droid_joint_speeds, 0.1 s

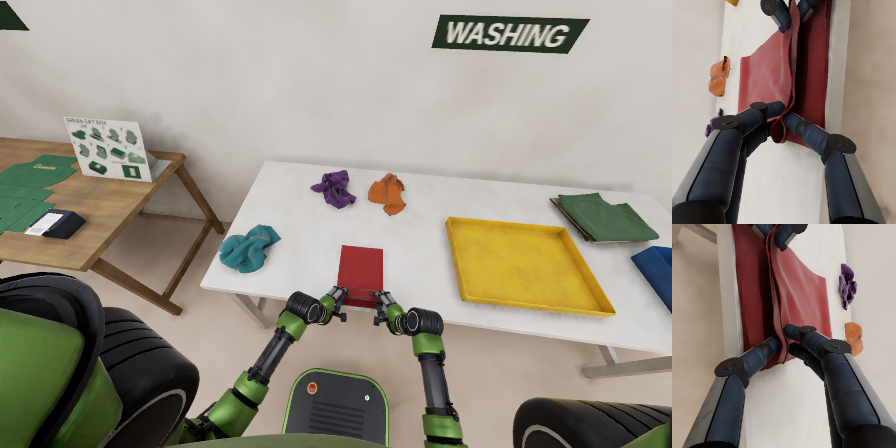R joints -5 -23 112 21 -78 -19, 428 -95 29, 71 48 -52, 59 0 81, 0, tips 0 -8 147, 12 8 148, -12 11 147. L joints -21 -21 111 16 -73 -2, 425 28 30, 72 -47 -52, -58 0 -81, 0, tips 0 6 143, 12 -7 145, -12 -7 147. Torso joints 642. Base. Head 8 52. Camera 105 10 861, 61 9 -79, 14 -99 0

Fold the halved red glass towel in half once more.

[0.00, 0.00, 0.03, -0.02, -0.13, 0.03, 1.00, 0.000, 0.000, 0.000, 0.000, 0.000, 0.000, 0.000, 0.000, 0.000, -0.03, -0.01, 0.01, 0.00, -0.09, 0.06, 1.00, 0.000, 0.000, 0.000, 0.000, 0.000, 0.000, 0.000, 0.000, 0.000, 0.000, 0.000, 0.000, 0.00, 0.00, 0.00]
